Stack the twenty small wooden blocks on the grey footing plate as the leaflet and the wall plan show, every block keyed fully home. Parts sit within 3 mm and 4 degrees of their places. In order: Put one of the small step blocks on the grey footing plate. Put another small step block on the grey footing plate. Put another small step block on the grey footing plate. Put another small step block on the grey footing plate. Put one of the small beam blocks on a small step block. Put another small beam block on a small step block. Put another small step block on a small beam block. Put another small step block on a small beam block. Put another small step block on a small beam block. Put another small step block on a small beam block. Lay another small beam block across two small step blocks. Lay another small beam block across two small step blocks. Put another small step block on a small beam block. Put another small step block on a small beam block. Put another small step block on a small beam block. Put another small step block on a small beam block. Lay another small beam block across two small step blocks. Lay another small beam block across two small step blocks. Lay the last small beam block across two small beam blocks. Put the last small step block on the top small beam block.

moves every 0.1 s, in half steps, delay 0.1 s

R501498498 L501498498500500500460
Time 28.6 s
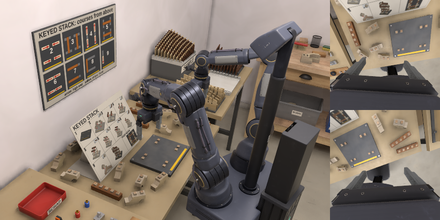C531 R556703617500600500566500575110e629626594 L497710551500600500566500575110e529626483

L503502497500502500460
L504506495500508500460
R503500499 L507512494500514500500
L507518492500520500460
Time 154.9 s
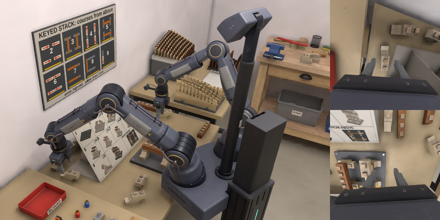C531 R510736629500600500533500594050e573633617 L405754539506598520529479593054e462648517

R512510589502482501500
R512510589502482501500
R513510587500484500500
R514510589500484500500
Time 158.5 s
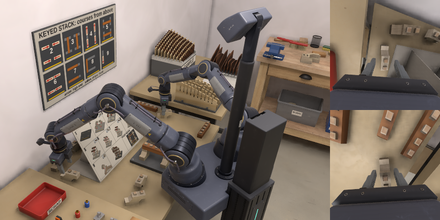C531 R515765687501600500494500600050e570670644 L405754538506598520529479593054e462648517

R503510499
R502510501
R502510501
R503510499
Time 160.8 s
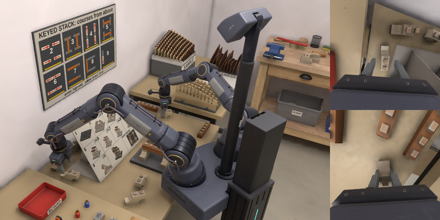C531 R515770687501600500494500600029e569672644 L405754538506598520529479593054e462648517

R503440497
R501424498
R500416494
R504418474500504500500
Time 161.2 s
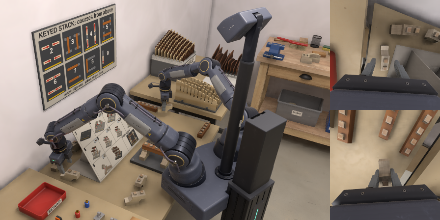C531 R515757687500600500494500600029e571665642 L405754538506598520529479593054e462648517

R508428452498508499500
R513450434498510499500
R517474419500512500500
R519490413500514500500
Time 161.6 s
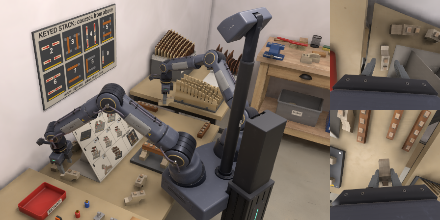C531 R516742678500600500499500600029e575651637 L405754538506598520529479593054e462648517

R520494411498516499500
R520494411498516499500
R520494411500514500500
R519496413500514500500
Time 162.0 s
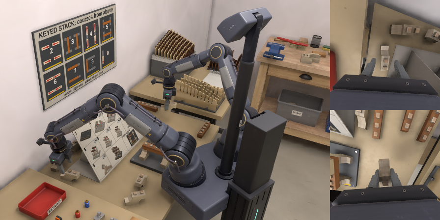C531 R520740661500600500510500600029e580640628 L405754538506598520529479593054e462648517

R521496409498516499500
R519496413498514499500
R517494414498514499500e507476471
R516492412498514499500
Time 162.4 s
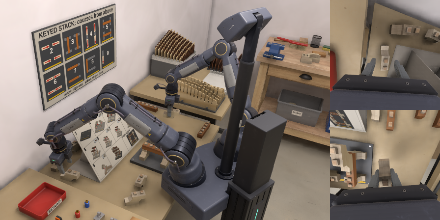C531 R524740639501600500522500598029e582632620 L405754538506598520529479593054e462648517

R516494410500514500500
R518496410501514498500
R520498411498514499500
R519496415498514499500
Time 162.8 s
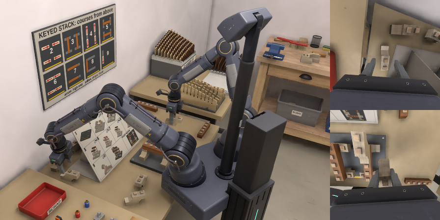C531 R527739619501600500533500595029e583626612 L405754538506598520529479593054e462648517

R517496423498514499500
R512508442500510500500
R511520461500506500500
R506524479
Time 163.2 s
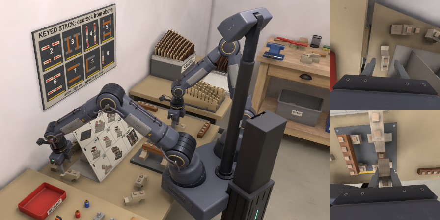C531 R530739603501600499542500591029e583623605 L405754538506598520529479593054e462648517

R504518491
R503508499
hold
hold
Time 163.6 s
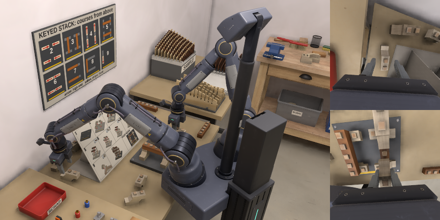C531 R530743600502600499543500590029e580624604 L405754539506598520529479593054e462648517

hold
R504500500
R508504501499502502500
R509506504
R507504503
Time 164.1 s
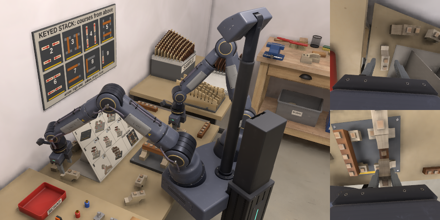C531 R531744600501600499543501590029e580624604 L405754538506598520529479593054e462648517

R504504501
R502504501
R502504501
R502504501
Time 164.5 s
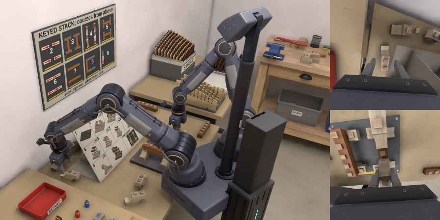C531 R532745601501600499543501590029e579624605 L405754538506598520529479593054e462648517

R504504501
R504506501
R504508500
R504498501
R504498501
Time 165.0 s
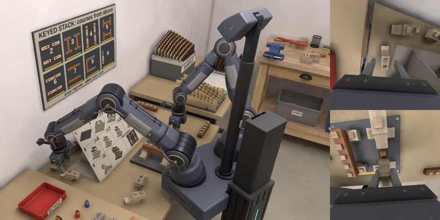C531 R531746601500600499543501590029e579625605 L405754538506598520529479593054e462648517

hold
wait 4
R504502500
hold
hold
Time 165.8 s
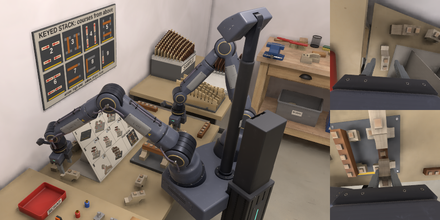C531 R531745601500600499543501590029e579625605 L405754538506598520529479593054e462648517

hold
R504502501501500498500
R504504500
R505506498501498498500
R504508500
R504506500
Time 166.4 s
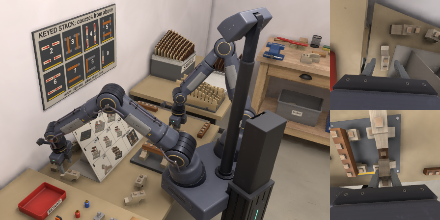C531 R532746600501600499543501590029e578625605 L405754538506598520529479593054e462648517

R504504500
hold
R502504501
R502504501
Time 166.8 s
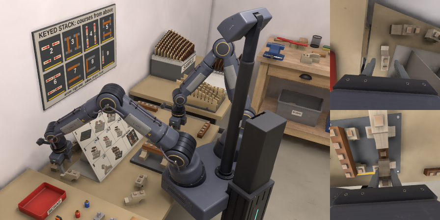C531 R532747600501600499542501591029e577625605 L405754538506598520529479593054e462648517

R502498501
hold
hold
hold
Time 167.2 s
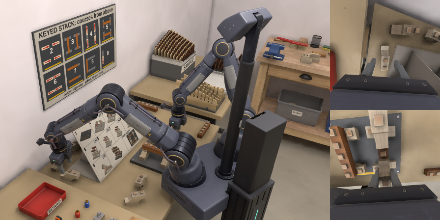C531 R532747600502600499542500591029e577625605 L405754538506598520529479593054e462648517

hold
hold
R503500499
R503502499
hold
hold
R503498499500500500500
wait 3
R502500501500500500521
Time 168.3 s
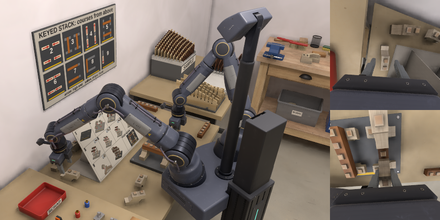C531 R532747600501600499542500591029e577625605 L405754538506598520529479593054e462648517

hold
hold
hold
hold
hold
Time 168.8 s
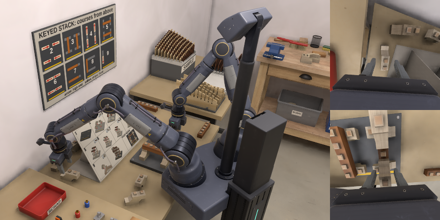C531 R532748600501600499542500591050e577625605 L405754538506598520529479593054e462648517

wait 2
R503494499
R503484499
R503470499
R503452499
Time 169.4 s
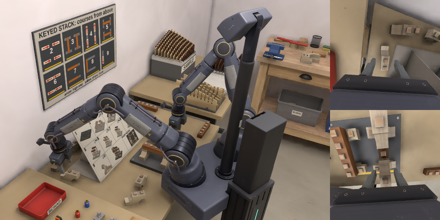C531 R532746600501600499542500591050e578625605 L405754538506598520529479593054e462648517

R505442504500496500500
R517450517500486500500
R529470531500474500500
R535492537500468500500
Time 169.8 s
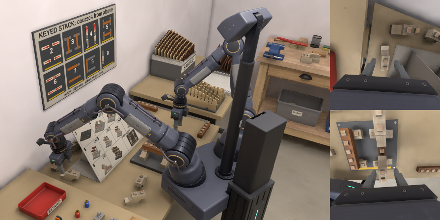C531 R534735603501600499536500593050e588621604 L405754538506598520529479593054e462648517

R537504538500468500500
R537508538500466500500
R537508538500466500500
R537508538500466500500
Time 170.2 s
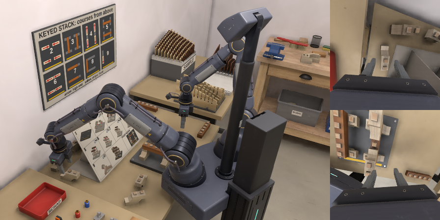C531 R541736611501600499511500599050e595621608 L405754538506598520529479593054e462648517

R536508540500466500500
R536508540500466500500
R538508541500466500500
R538508541500466500500
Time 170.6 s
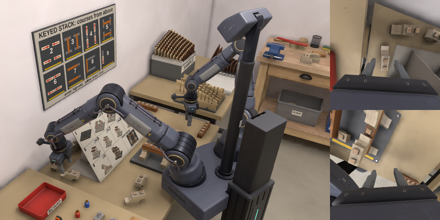C531 R549738620501600499484501599050e601622611 L405754538506598520529479593054e462648517

R538506539502468501500
R538508541502466501500
R536508540500466500500
R536506540500466500500
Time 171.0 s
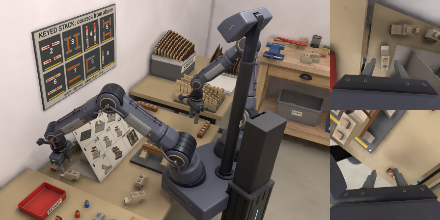C531 R556739628501600500463500593050e607623613 L405754538506598520529479593054e462648517

R538506539500466500500
R537506536500466500500
R537508538500466500500
R534508539502466501500
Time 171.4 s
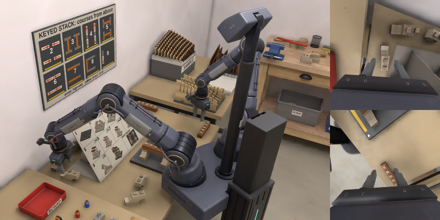C531 R564741638501600500437501578050e611624616 L405754538506598520529479593054e462648517

R536508540502466501500
R536508540500466500500
R536510540500466500500
R535514542500466500500
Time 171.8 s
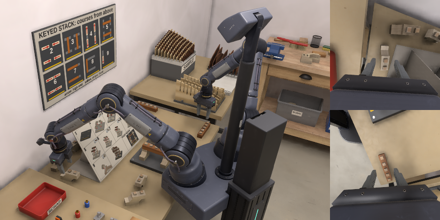C531 R572743647501600500419501559050e615626618 L405754538506598520529479593054e462648517

R529528535500472500500
R518554520500482500500
R508568507
R502562501
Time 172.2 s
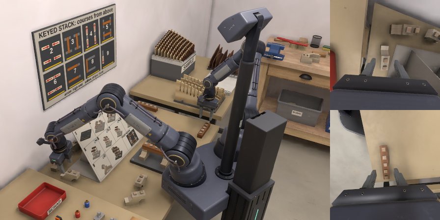C531 R577752653501600499410501544050e616630624 L405754539506598520529479593054e462648517

R501546498502500501500
R503528499
R503516499
hold
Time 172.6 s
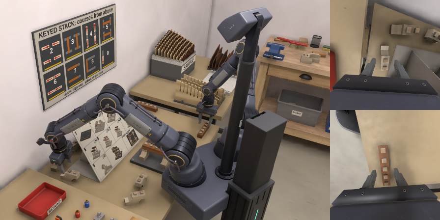C531 R577761653501600500410501544050e611636631 L405754539506598520529479593054e462648517

R501502498
hold
hold
hold
L503502499
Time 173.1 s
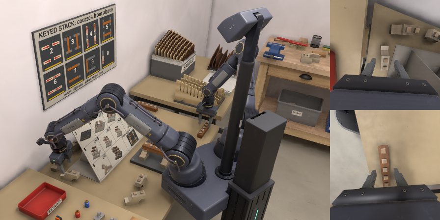C531 R577762653501600500410501544050e611636632 L405754539506598520529479593054e462648517

L504506500
L504508500500502500500
L504510500
L504510501
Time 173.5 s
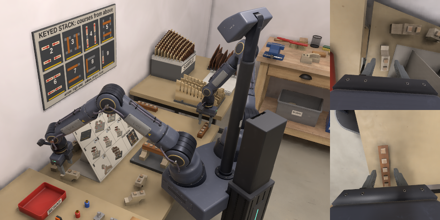C531 R577762653501600500410501544050e611636632 L405756539506598520530479593054e462649517

L506508502
L504508500
L503508499500502500500
L503510499
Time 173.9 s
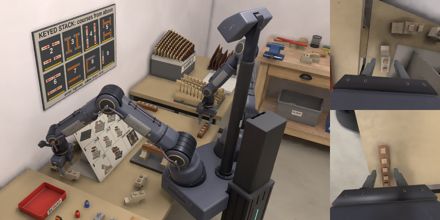C531 R577762653501600500410501544050e611636632 L406758539507598520530479593054e461650517

L504510501
L504510501
L504508501
L502510501
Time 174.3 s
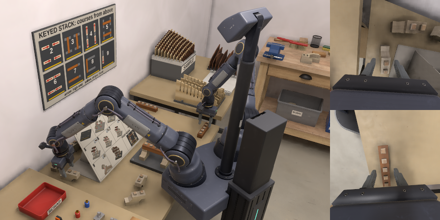C531 R577762653501600500410501544050e611636632 L406761539507598520530479593054e460651517

L501510503
L501508503
L504508501
L504510501
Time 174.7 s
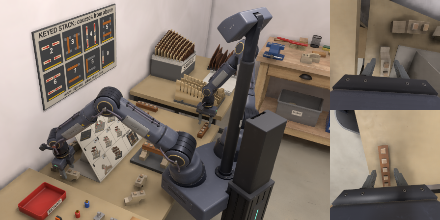C531 R577762653501600500410501544050e611636632 L406763540507598520530479593054e459653518

L504510501
L502508501
L502510501
L501510503
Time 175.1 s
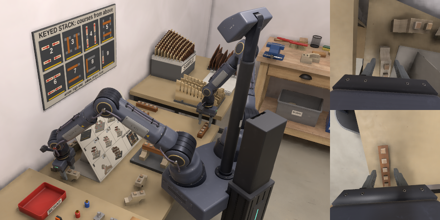C531 R577762653501600500410501544050e611636632 L406766540507598520530479593054e458654518

L501508503
L502508501
L504510501
L504510501
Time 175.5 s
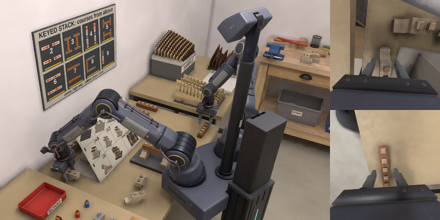C531 R577762653501600500410501544050e611636632 L406768541507598520530479593054e457656519

L502506501
L503502499
L503500499
hold
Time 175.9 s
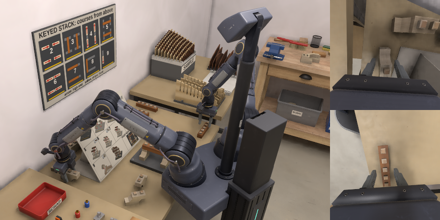C531 R577762653501600500410501544050e611636632 L407770541507598520530479593054e457657519

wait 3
L501498498
hold
L501500498
hold
hold
L502498501500500500460
L502498501500500500460
L501498498500500500460
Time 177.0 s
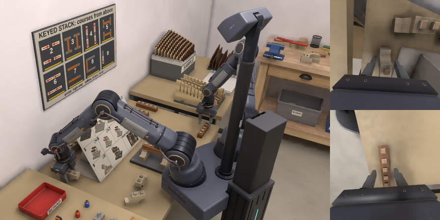C531 R577762653501600500410501544050e611636632 L406770541507598520530479593054e457657519

hold
hold
hold
hold
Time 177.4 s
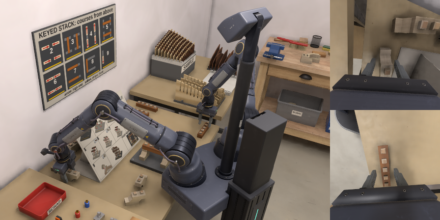C531 R577762653501600500410501544050e611636632 L406770541507598520530479593047e457657519

L502498501500500500460
hold
hold
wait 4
L501488496
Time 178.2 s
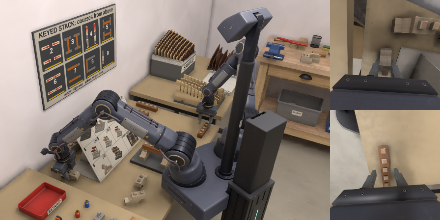C531 R577762653501600500410501544050e611636632 L406770541507598520530479593029e457657519

L500474494
L500456489
R503498499 L503444486
L520436476
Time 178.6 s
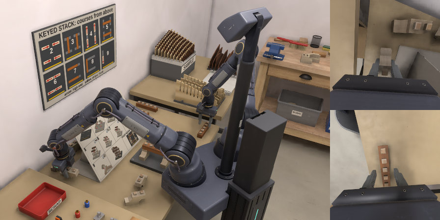C531 R577762653501600500410501544050e611636632 L406763539507598520530479593029e458654518

L543436463
L558446456
L569456456
L573464458
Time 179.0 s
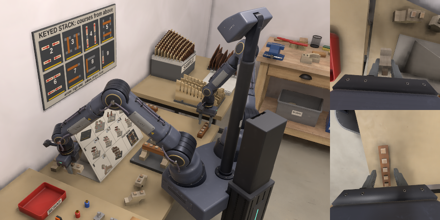C531 R577762653501600500410501544050e611636632 L414752533506598520530479593029e467641512

L574466460498500499500
L579468469
L584470484497502501500
L587478502495504502500
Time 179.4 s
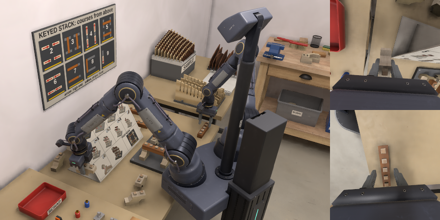C531 R577762653501600500410501544050e611636632 L432744524506598519530480593029e479630505

L588486516493504502500
L586490523491506501500
L583490529493506502500
L583490530493504502500
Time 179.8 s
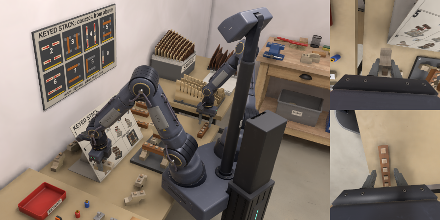C531 R577762653501600500410501544050e611636632 L451741528505599513535486593029e492622502

L584488531493504502500
L583486530493506502500
L581488530493506502500
L584490531493504502500
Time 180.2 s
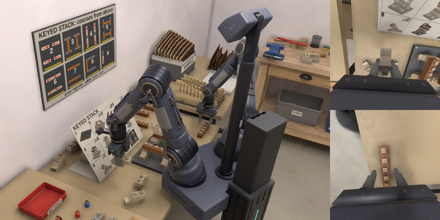C531 R577762653501600500410501544050e611636632 L469739535503600508538492592029e502619498

L586490534493504502500
L583490535493504502500
L580492536493504502500
L576494543496504500500
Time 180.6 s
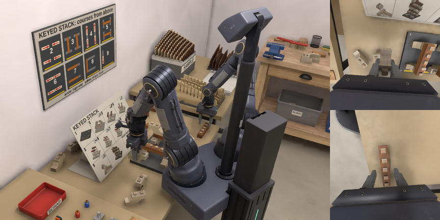C531 R577762653501600500410501544050e611636632 L487737543501600502542498591029e505618495

L573494550498504499500
L569496559498502499500
L564500566
L561502569
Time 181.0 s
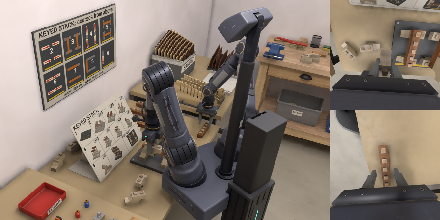C531 R577762653501600500410501544050e611636632 L501736553500600499544501590029e504618502

L562502567
L557504563
L551508561
L534520544
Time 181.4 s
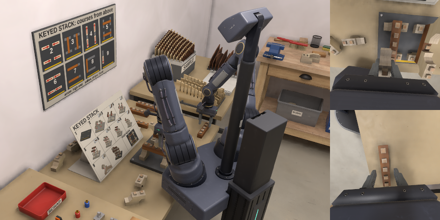C531 R577762653501600500410501544050e611636632 L514737567500600499544501590029e503618519

L519532523
L508530507
L502520501
L499510497
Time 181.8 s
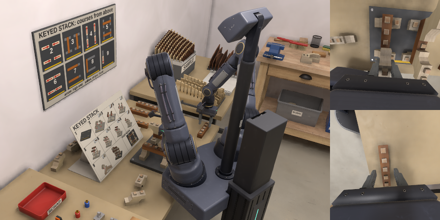C531 R577762653501600500410501544050e611636632 L519743574501600499544501590029e505620531

hold
hold
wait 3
L500500496
hold
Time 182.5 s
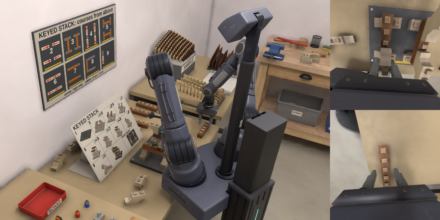C531 R577762653501600500410501544050e611636632 L519744574501600499544500590029e505620533

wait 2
L501500496
L503500493502500501500
L503502493
L502502494
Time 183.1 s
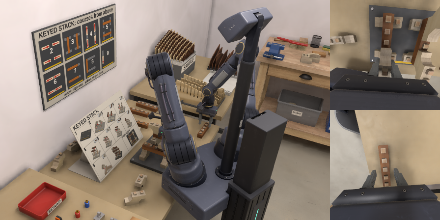C531 R577762653501600500410501544050e611636632 L519744573501600499543500590029e505620532

L501504496
L501504498
L501504498
L501504498
